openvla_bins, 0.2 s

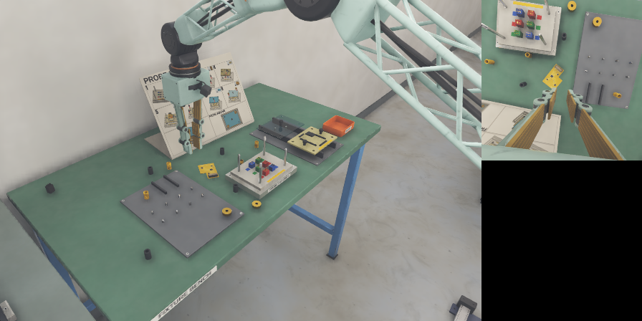R -157 -55 1122, 1 83 56, -67 42 -61, 29. Base. Camera 710, 1 -82 -57

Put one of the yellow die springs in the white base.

96 131 134 128 128 128 42 128 128 128
